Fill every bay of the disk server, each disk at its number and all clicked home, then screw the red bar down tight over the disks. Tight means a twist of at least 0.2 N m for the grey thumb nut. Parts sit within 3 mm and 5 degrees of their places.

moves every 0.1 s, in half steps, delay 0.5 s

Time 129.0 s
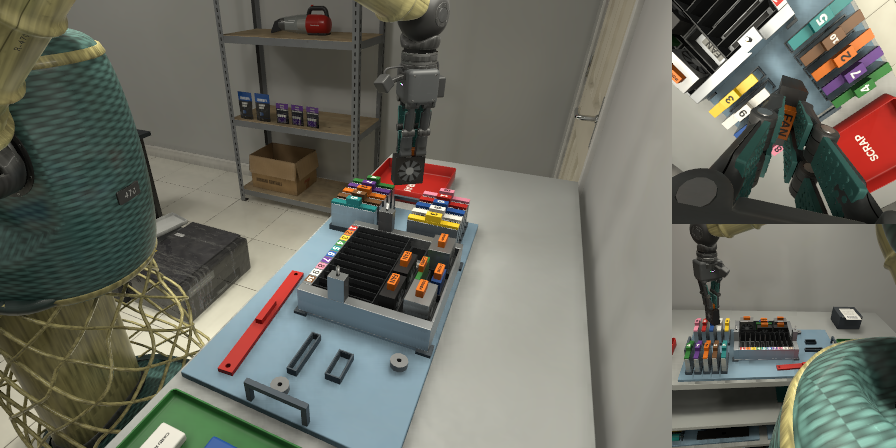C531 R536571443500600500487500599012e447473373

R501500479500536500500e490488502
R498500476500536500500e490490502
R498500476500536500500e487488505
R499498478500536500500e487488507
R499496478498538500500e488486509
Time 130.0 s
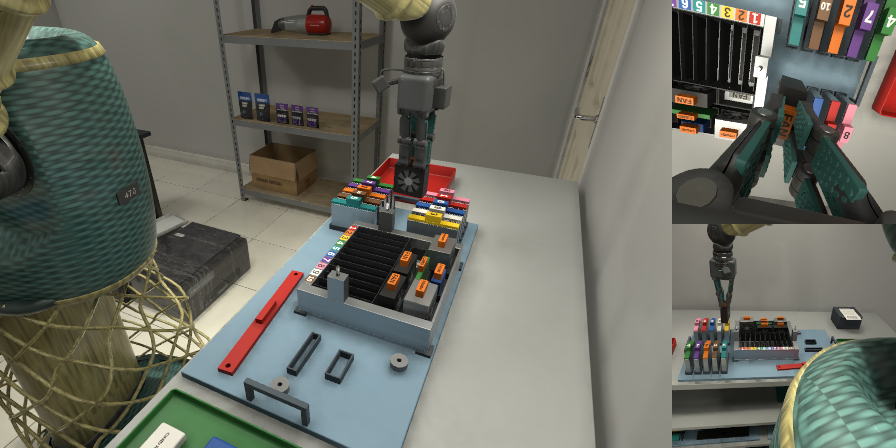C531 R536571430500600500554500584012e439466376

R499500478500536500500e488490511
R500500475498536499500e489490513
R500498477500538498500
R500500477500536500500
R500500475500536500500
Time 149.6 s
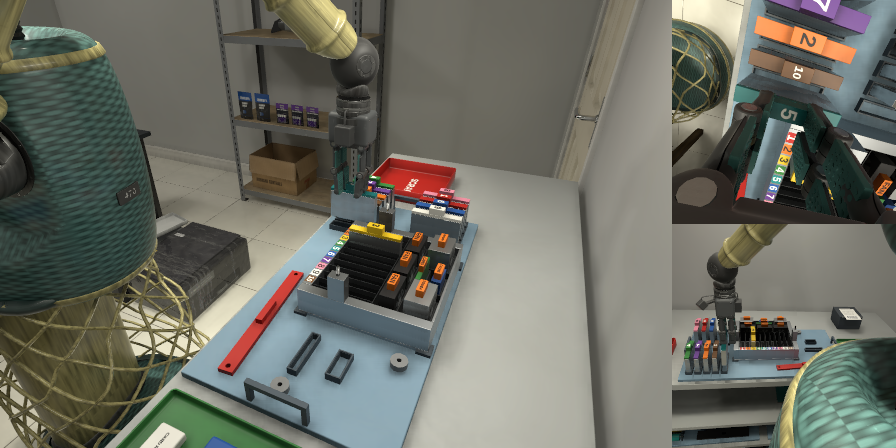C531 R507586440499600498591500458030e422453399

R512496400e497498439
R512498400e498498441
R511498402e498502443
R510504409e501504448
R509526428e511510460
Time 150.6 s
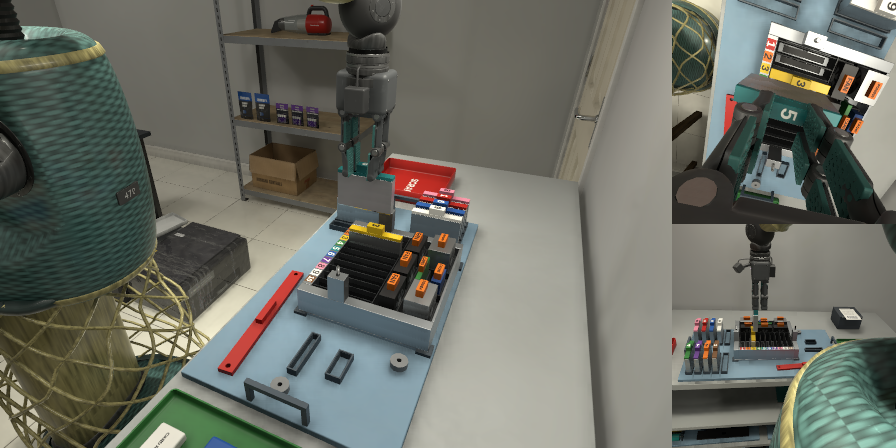C531 R511566407499600498591501458030e414448375

R498516500
R500502502
hold
hold
hold
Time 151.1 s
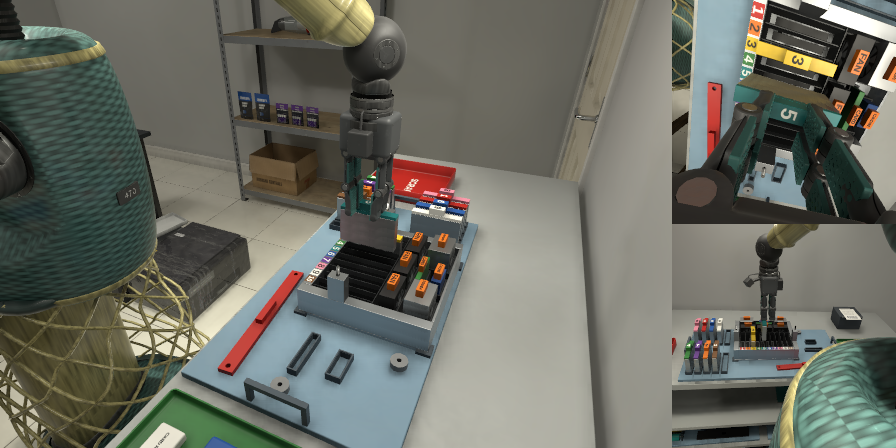C531 R512580399498600498590501457030e420451373

R498504500502498500500
R498508499
R500510498
R500510500500500498500
R500510502
R500508500
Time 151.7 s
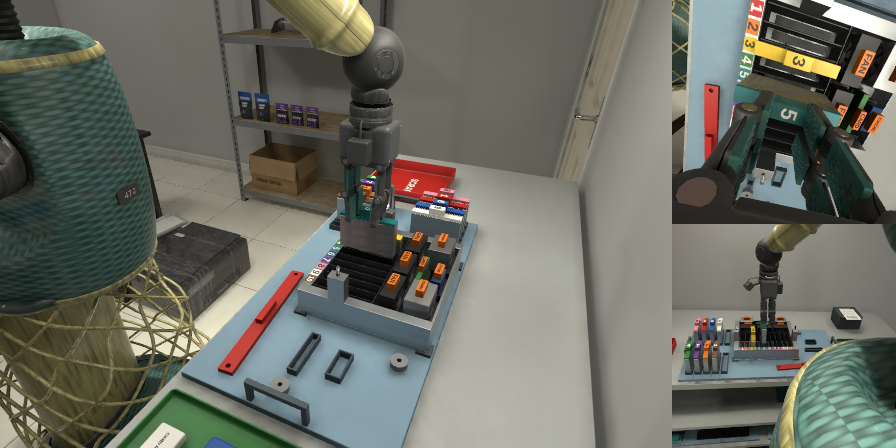C531 R512582399498600498590501457030e421452373

R500508500
R500508500
R498510500
R498510500
R500508500e506506492
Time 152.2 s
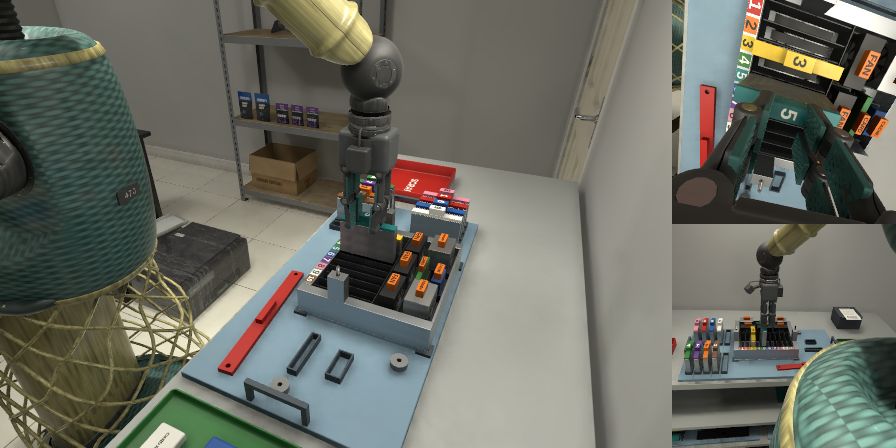C531 R512586399499600498591500458030e422453373

R500508500
R500510500
R500510502
R500508502
R498508500
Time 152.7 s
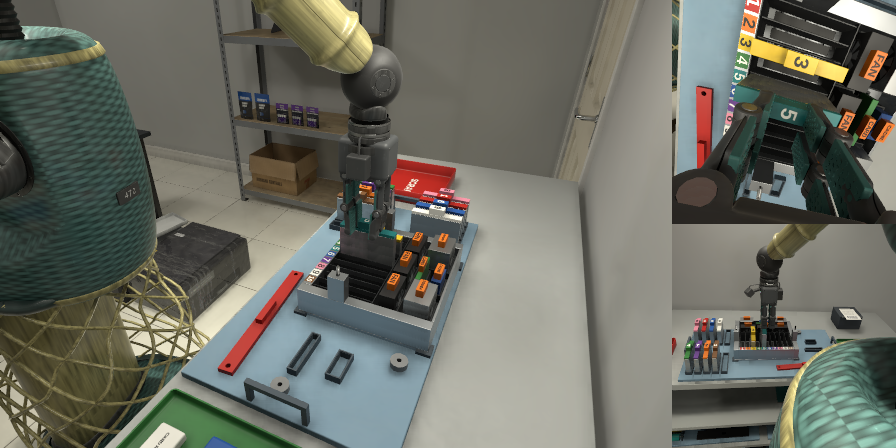C531 R512588399499600498591500458030e423454374

R498508500
R500508500
R500508500
R500510500
R500510500
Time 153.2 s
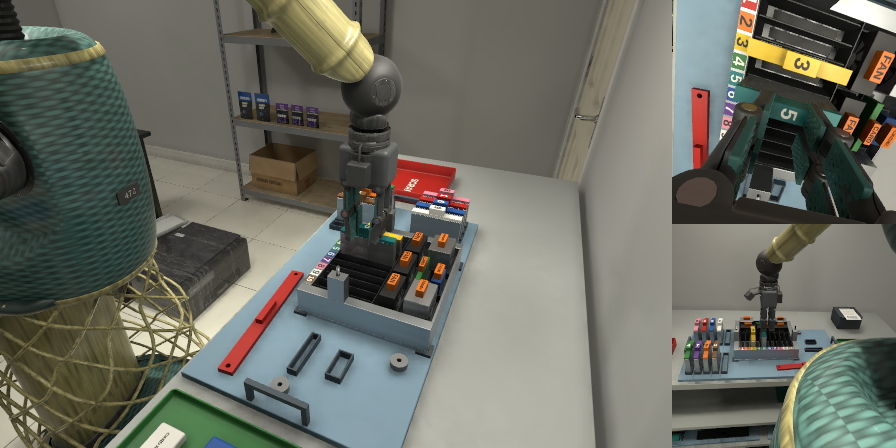C531 R512591399499600498591500458030e425455374

R500510500
R500510500
R500510500
R500512500
R500516500
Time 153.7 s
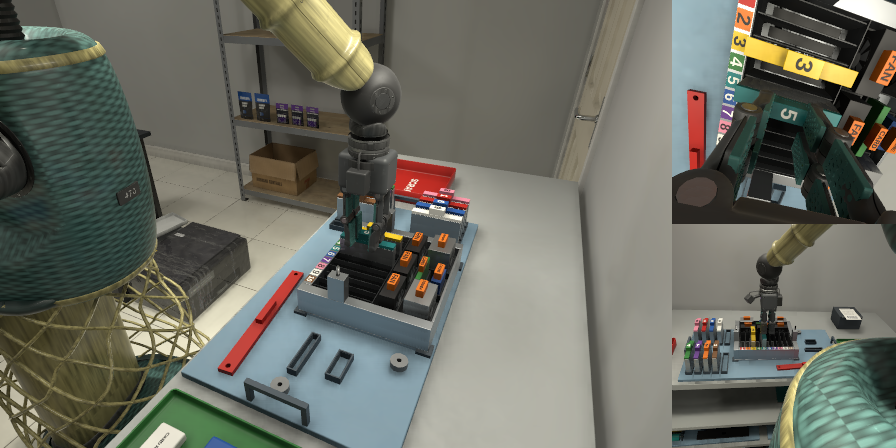C531 R512594399499600498591500458030e427456374

R500522500
R500524500
R500524500
hold
hold
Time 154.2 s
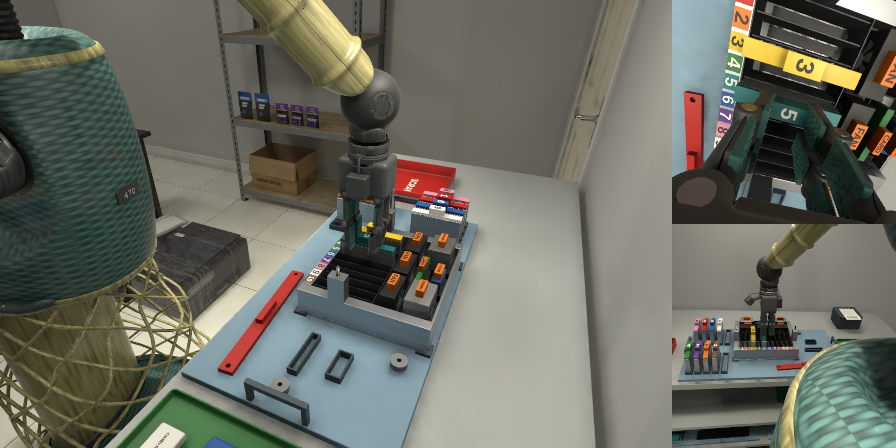C531 R512596399499600499591500458030e428457374

R500506500
R500494500e498498500
R500490500e498498499
Re500498500
hold
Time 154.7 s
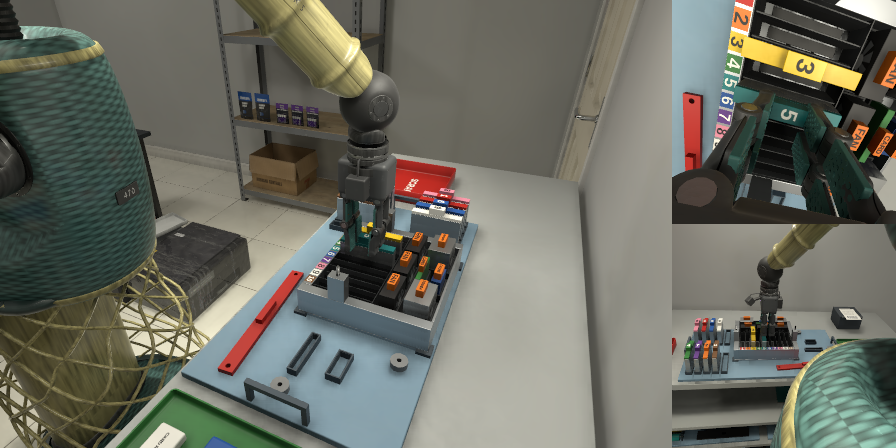C531 R512596399500600500591500458030e428457373

R500496500
hold
hold
R498492500
R498484500
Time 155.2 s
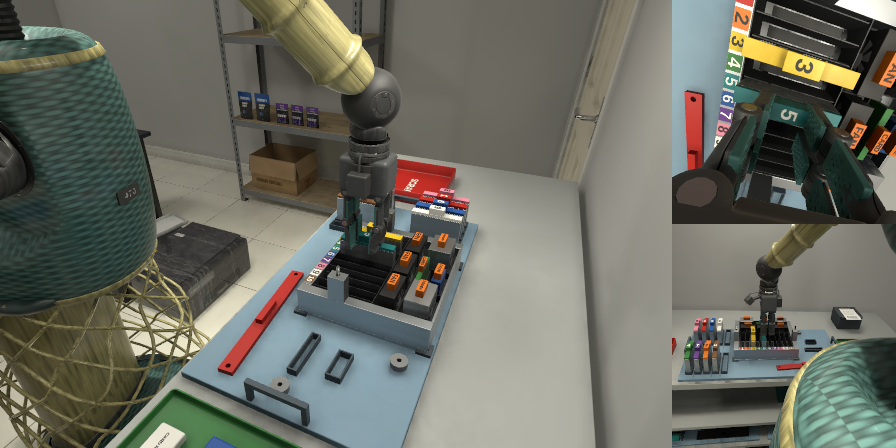C531 R512595399499600498591500458030e427457374

R499482502
R499482502
hold
hold
hold
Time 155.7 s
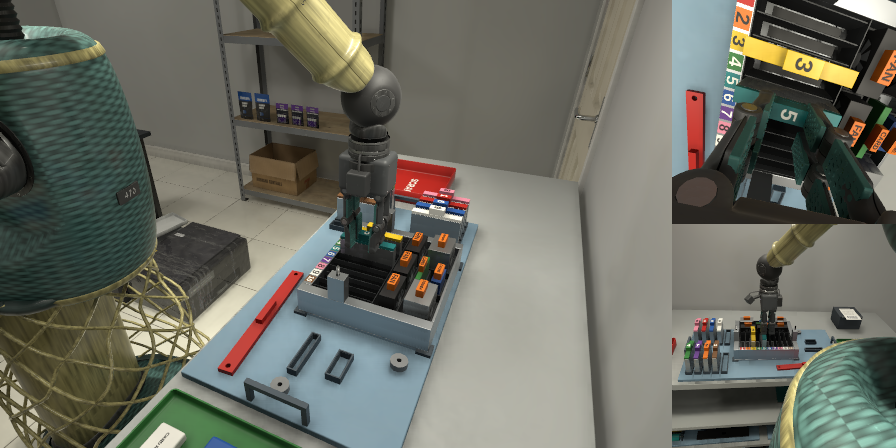C531 R512594399499600498591500458030e427456373

R500500500
R500504500
R500508500
R500510500
R500510500
R500510500
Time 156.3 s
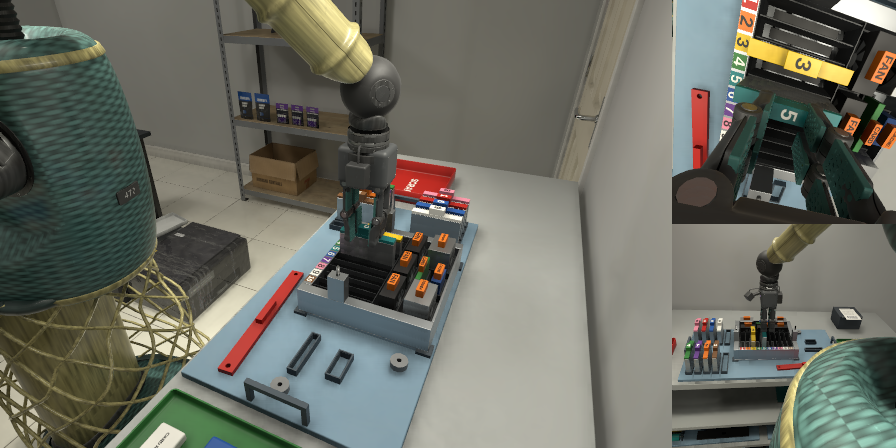C531 R512591399499600498591500458030e425455374

R500510500
R500510500
R498510500
R498510500
R500512500
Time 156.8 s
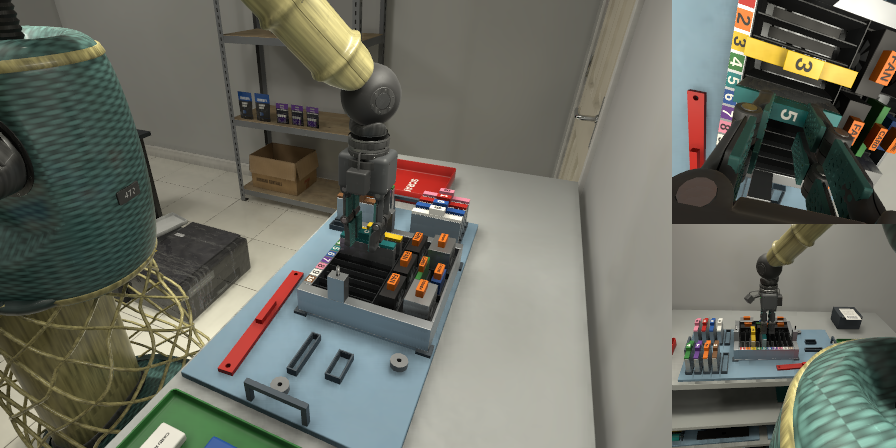C531 R512594399499600498591500458030e427456374

R500518500
R500520500
hold
hold
R500512500
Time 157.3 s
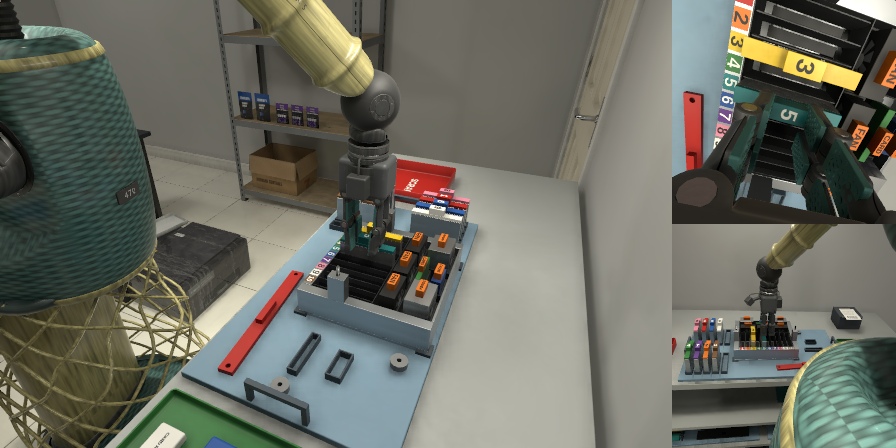C531 R512596399499600498591500458030e428457374

R500504500
R498500500
R498496500e500500498
Re501502496
hold
hold
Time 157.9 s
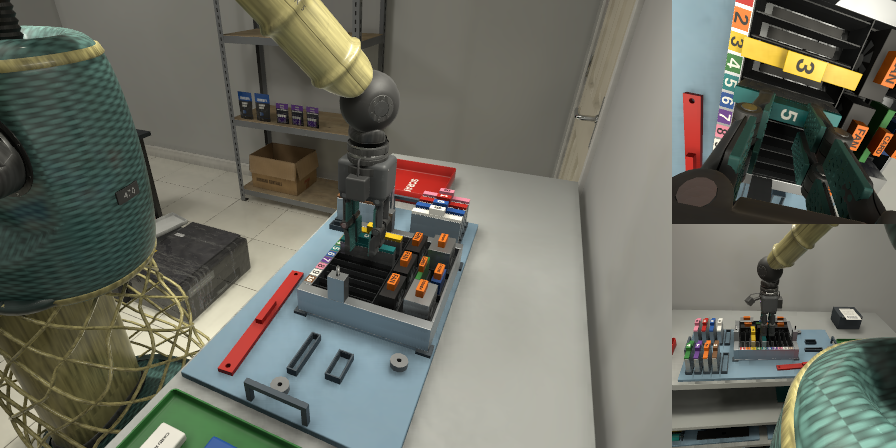C531 R512596399500600499591500458030e428457374

hold
R498494500
hold
hold
hold
R498498500500500500514
R498500500500500500508
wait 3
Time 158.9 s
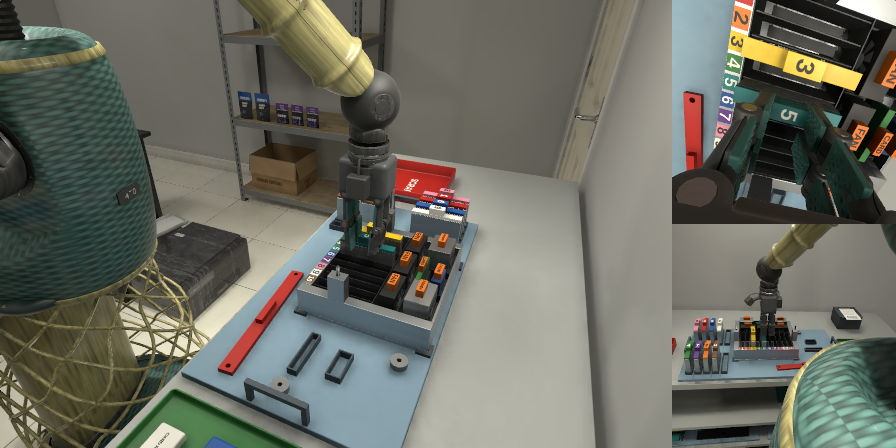C531 R512596399499600498591500458030e428457374

hold
R500484502
R502464501500500500506
R503448503
R508444508
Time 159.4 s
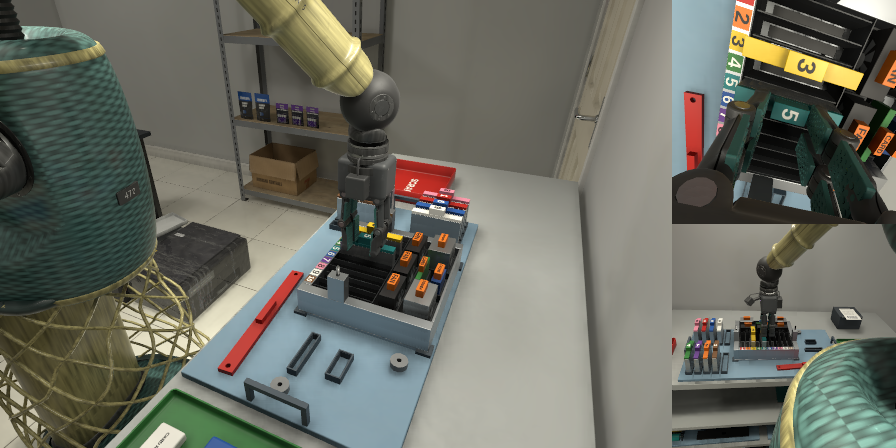C531 R511596399499600498591500458038e428457374

R531458525e504502509
R556480542e532520521
R571496552e548530533
R573500560e553536540
R573500562e554540542
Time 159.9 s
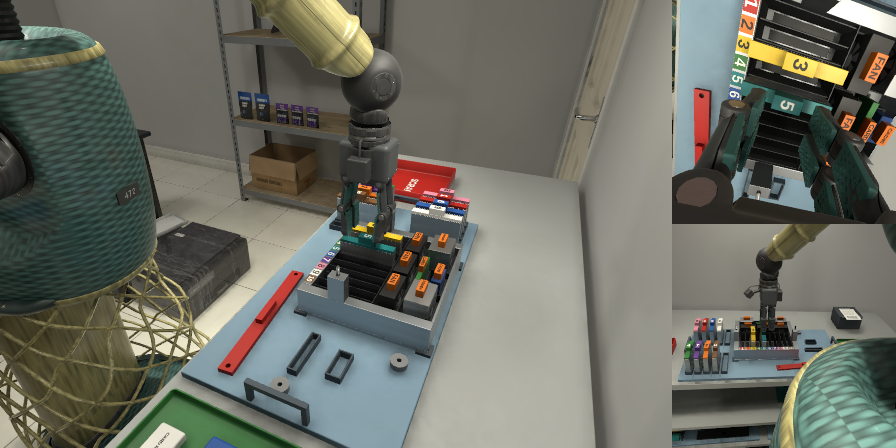C531 R512587400500600498591500458044e424454374

R575502560e554544542
R575502560e552546543
R572506558e550548541
R557520547e546548534
R543538532e542544527
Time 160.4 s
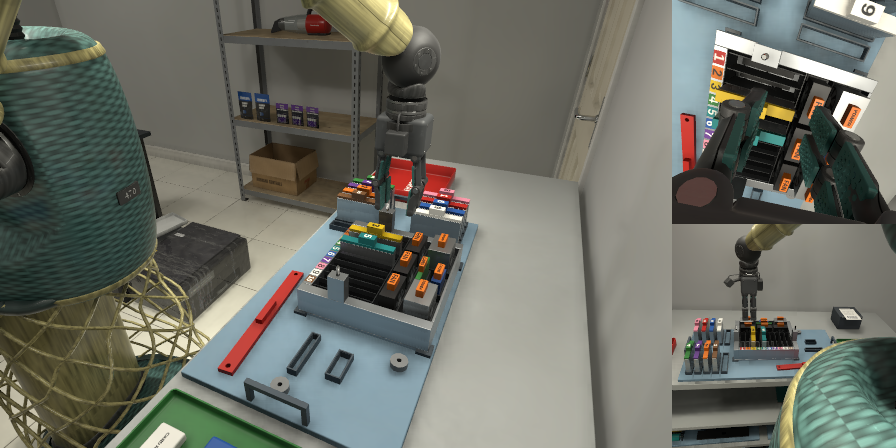C531 R530583414499600498591500457044e435461383

R522548515500500498500e531532515
R505550505
R498540500
R498528500
R498516500500500500500
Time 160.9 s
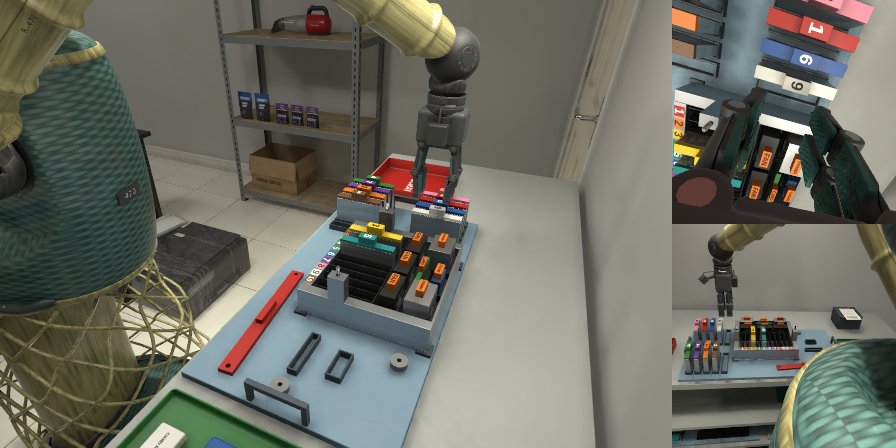C531 R548588428498600498591501458044e448475393

hold
hold
R498498500500500500460
R500500500500500500460
R500500500500500500460
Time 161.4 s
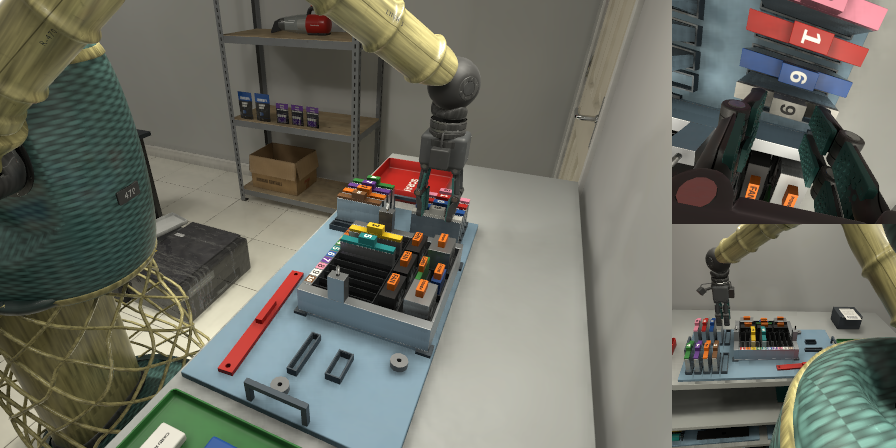C531 R549597428499600498591500458044e452479394

hold
hold
hold
hold
hold
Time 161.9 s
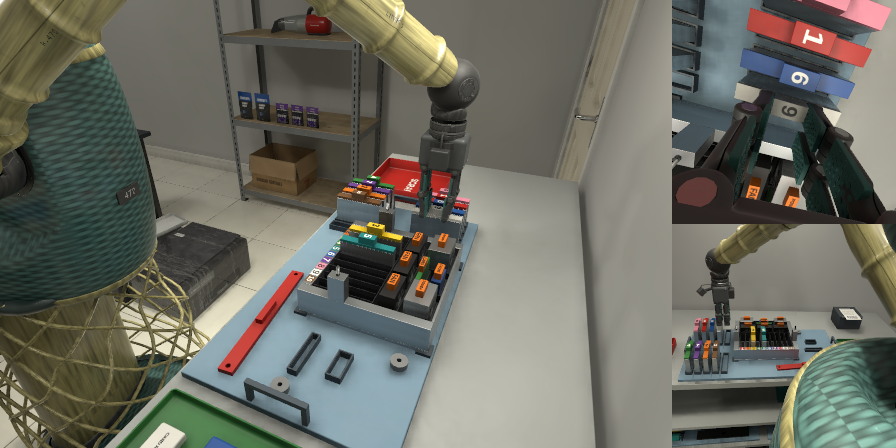C531 R548597429499600498591500458030e452479394

R500486500
R500468502
R500452502
R498442500e484480492
R500430502e479476491
R500420502e476474494
R495414497e471470493
R487414489e466464488
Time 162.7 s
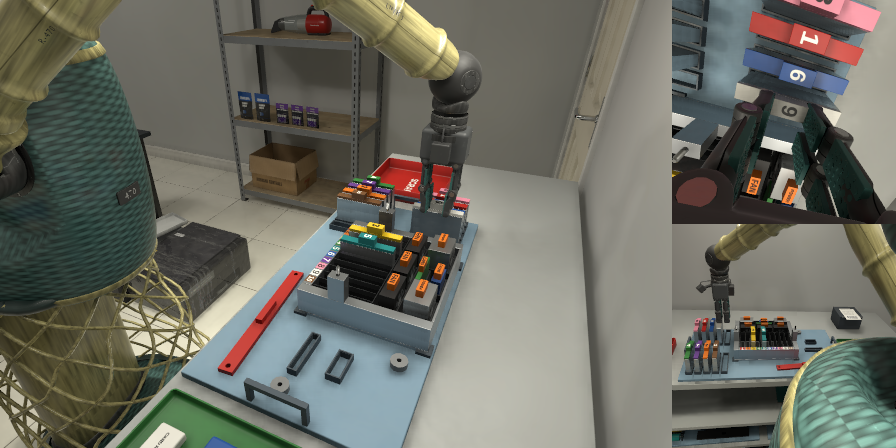C531 R549593429499600498591500458030e451477394

R467436469e458458473
R448464447
R438486435
R435496430
R435500432e450464451
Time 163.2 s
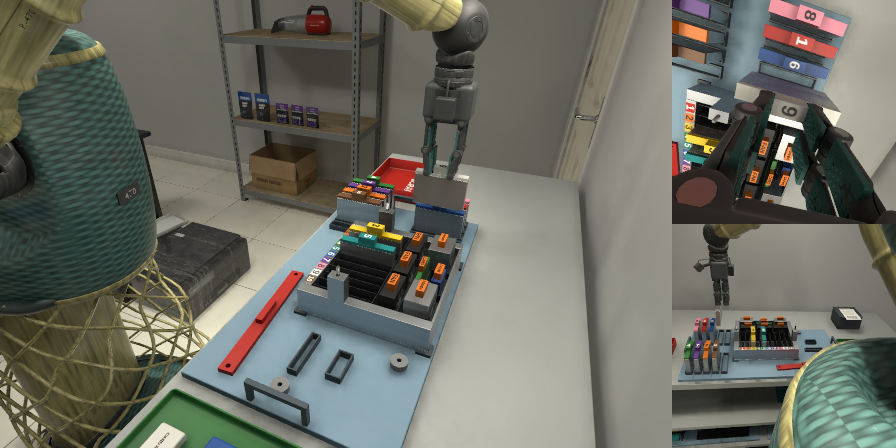C531 R548572428499600498591500458030e444470393

R435498432e450466447
R436494434e447468452
R436494434e445470454
R436496434e445474454
R436498434e446476456
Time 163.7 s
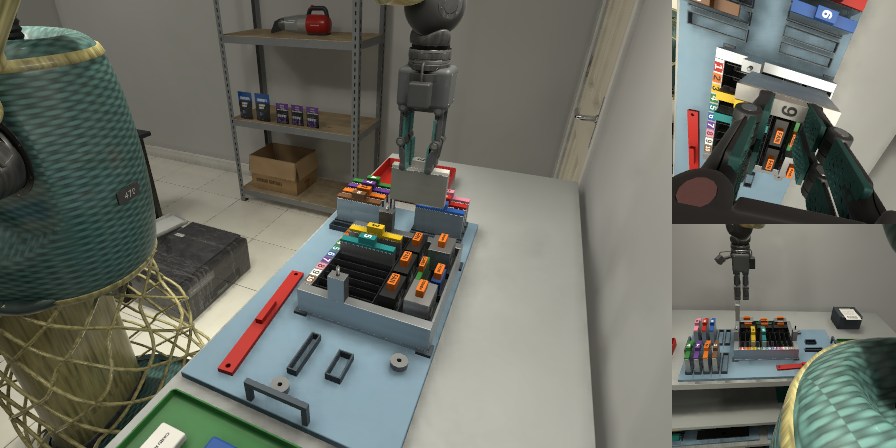C531 R533566413499600498591500458030e431458383

R435500432e444478456
R438506435e450482457
R453526452e474494469
R471548468e500504484
R489556488e517510496
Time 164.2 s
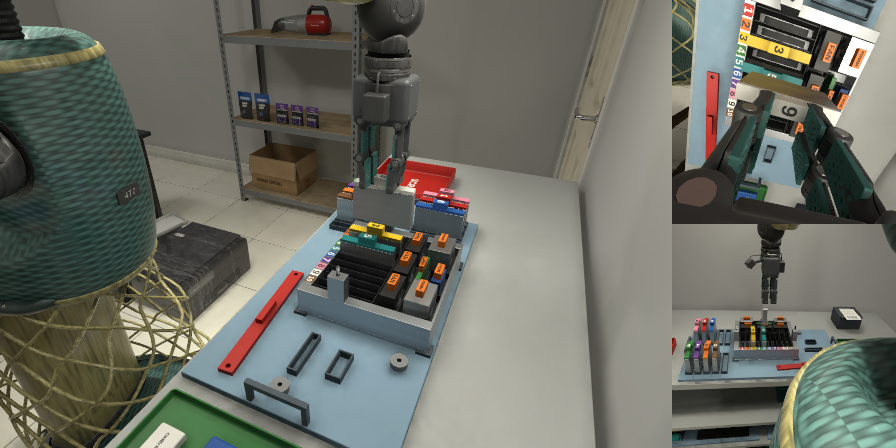C531 R515565394499600498591500458030e416450369

R498550500e525510502
R499538502e521510503
R500526502
R502512500
hold
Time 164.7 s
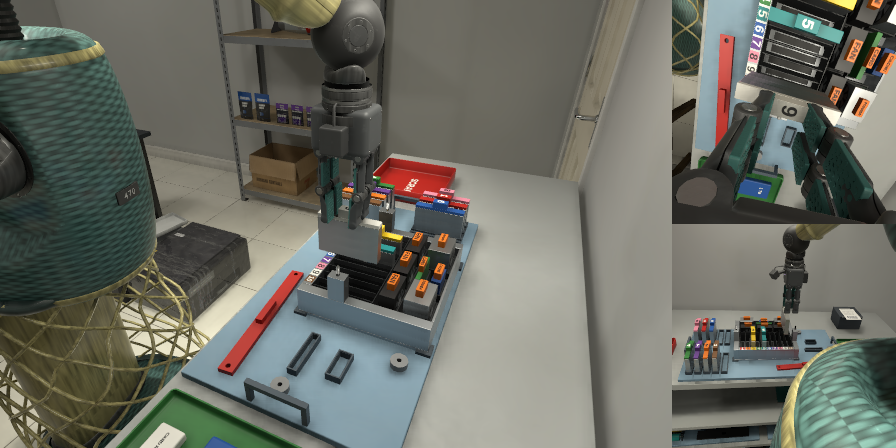C531 R503573381499600498591500458030e407447360

hold
hold
hold
hold
R500502502
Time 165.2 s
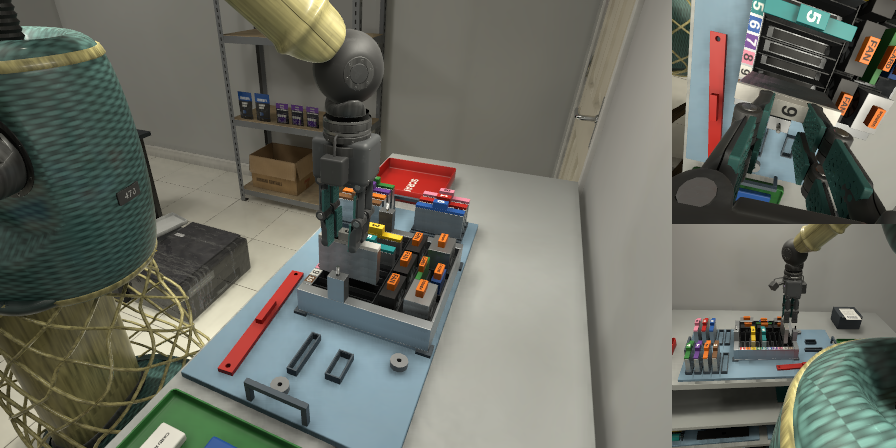C531 R503581381499600498591500457030e412449360

R500506502501500498500
R500510500
R498510500
R498508500
R499508502
R498510500
R500510500
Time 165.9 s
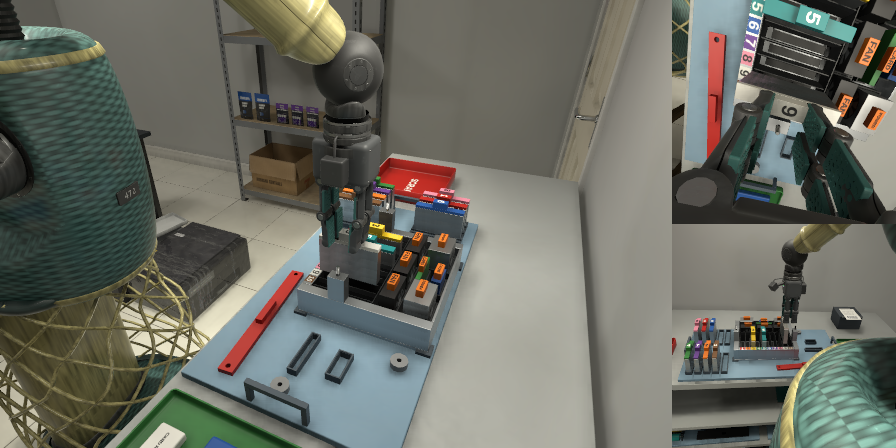C531 R503582381499600498591500458030e412449360

R500510500
R498510500
R498508500
R500508500
R500510500
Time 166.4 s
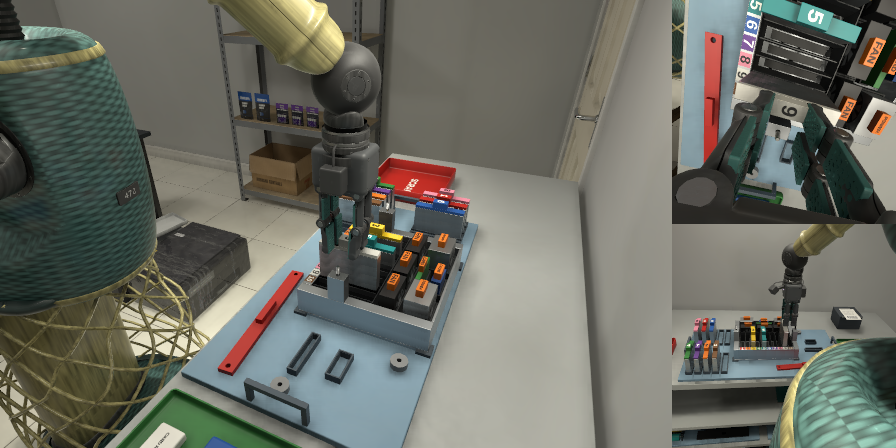C531 R503586381500600498591499458030e414450361

R500510500e509506496
R500510500e507506496
R500510500e508504498
R500510502e508504500
R500508502e506504500
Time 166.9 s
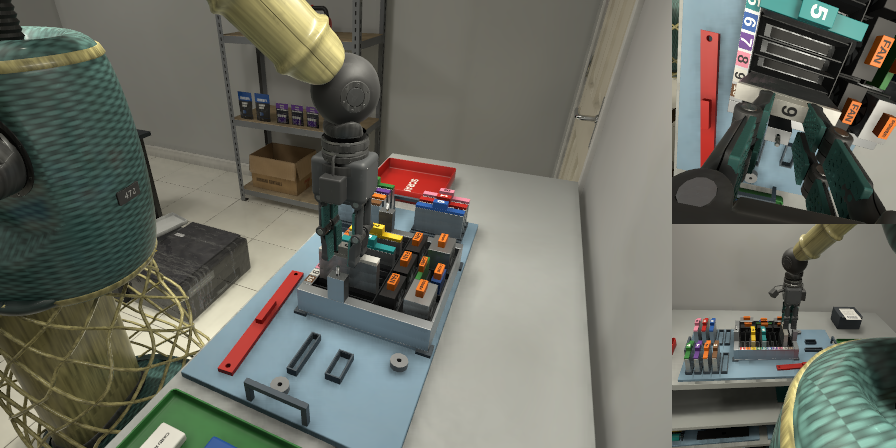C531 R503589381500600498591499458030e416451361

Re504504501
hold
R500498500
hold
R500500502500500500514
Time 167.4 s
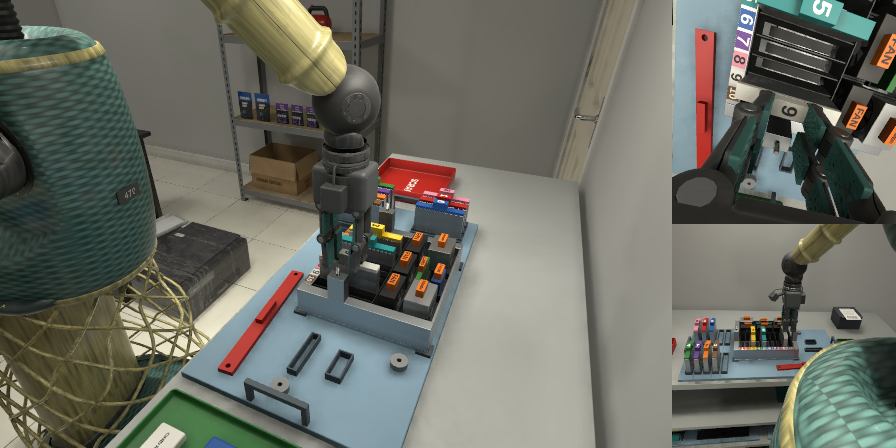C531 R503592381500600498591500458030e417452361

R500500502500500500508
hold
hold
hold
R498502500
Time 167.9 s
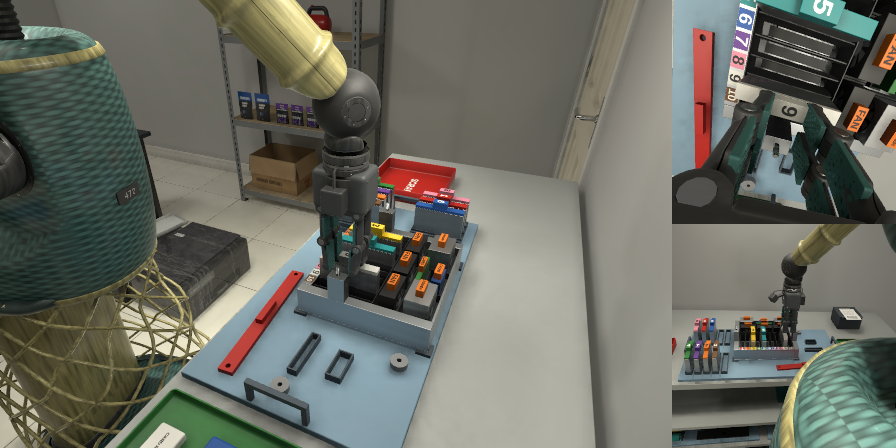C531 R503592381500600498591500458030e418452361

R500506500
R500510500
R500510500
R500510502
R500508502
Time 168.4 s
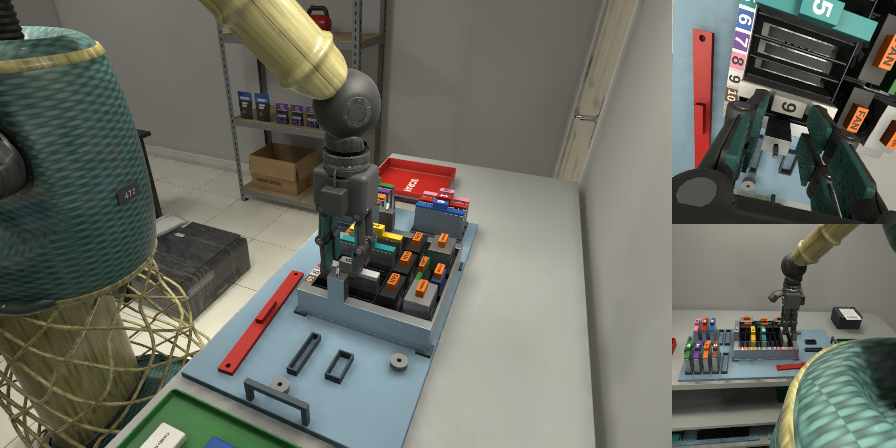C531 R503592381500600498591500458038e418452361

R500508500
R500510500
R500510500
R500512500
R500516500
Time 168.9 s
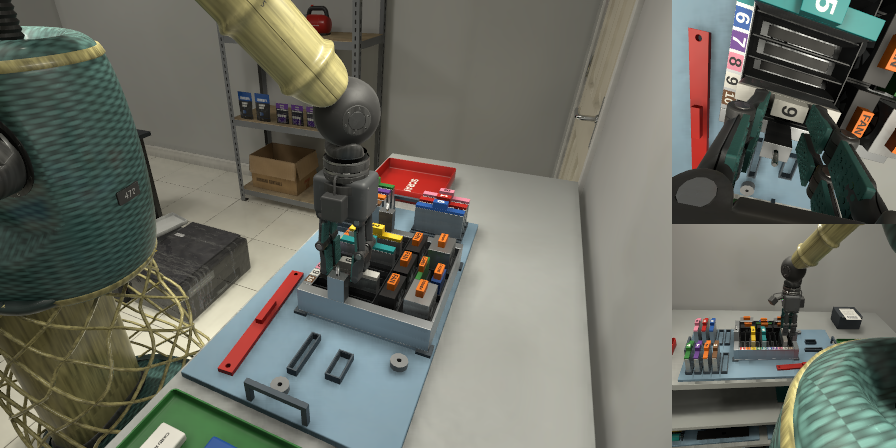C531 R503595381500600498591500458038e419453362

R500520500
Re512508505
hold
hold
R500508500
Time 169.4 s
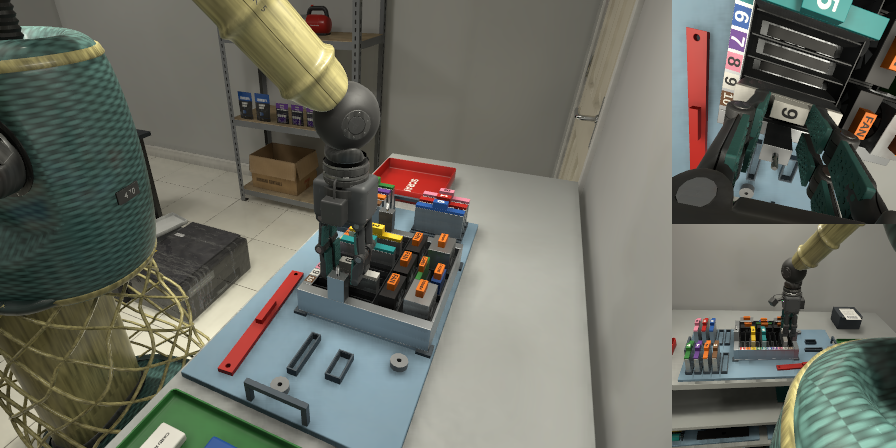C531 R503596381500600499591500458038e420454361

R500498500
R500496500
R500496502
hold
hold
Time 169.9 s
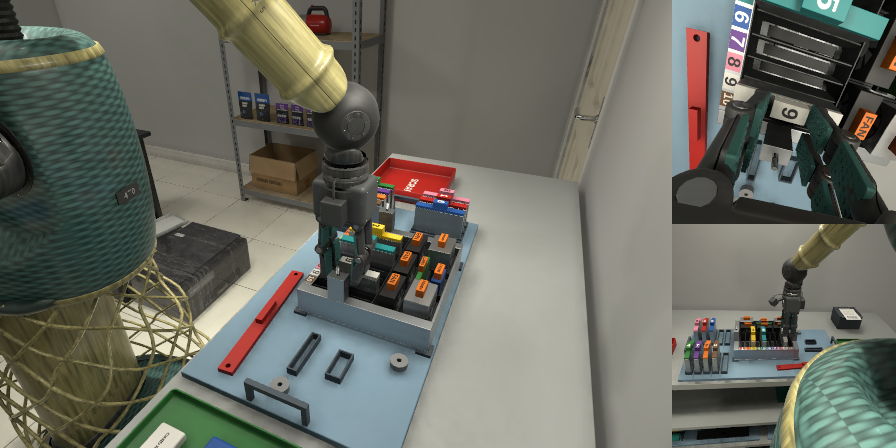C531 R503596381500600500591500458038e420454360

R500500500498500500462
hold
R500498500500500500500
hold
hold
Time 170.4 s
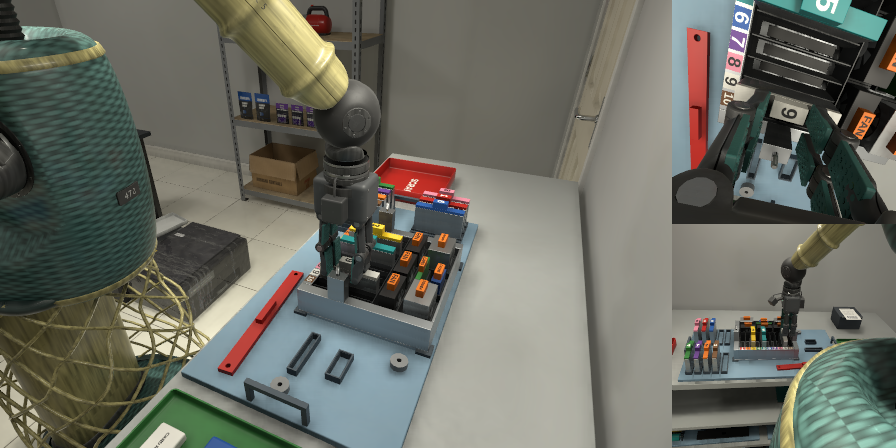C531 R503596381500600498591500458038e420454362

hold
R500496500
R500492500
hold
hold
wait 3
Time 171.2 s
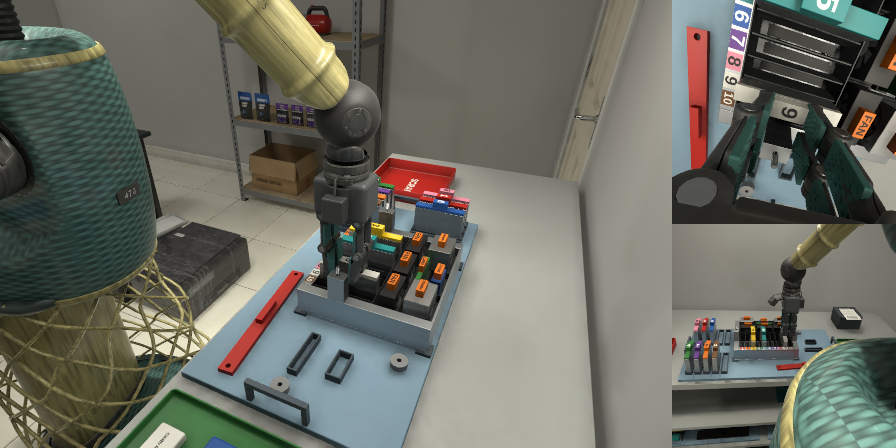C531 R503596381499600498591500458030e420454362

hold
R499490502
R499482502e490494492
R498478500
R498480500
R500488500
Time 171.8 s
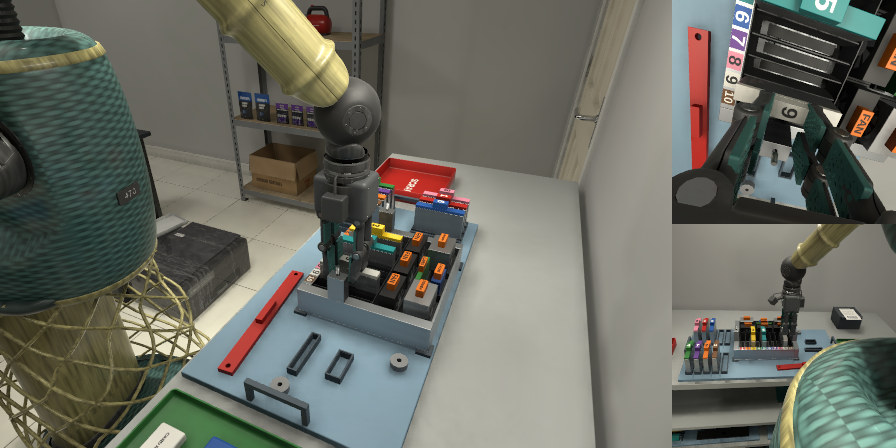C531 R503595380499600498591500458030e419453362

hold
hold
hold
hold
R499502502
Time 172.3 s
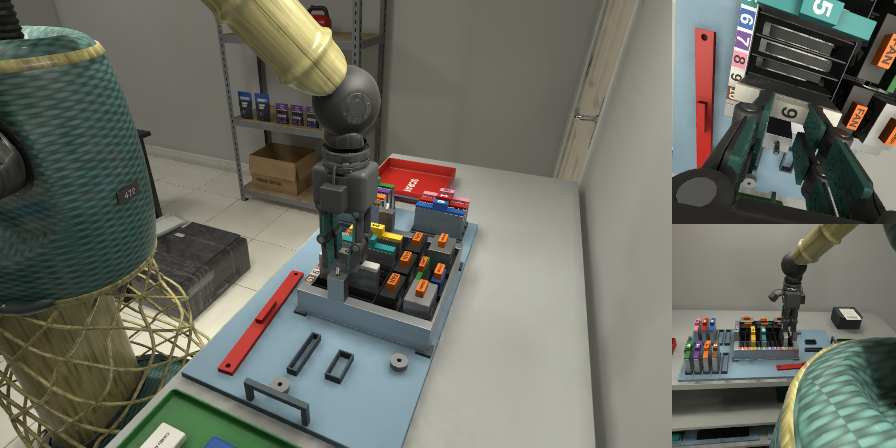C531 R503591381500600498591499458030e417452361

R499508502
R500510500
R500508500
R500508498
R500508500
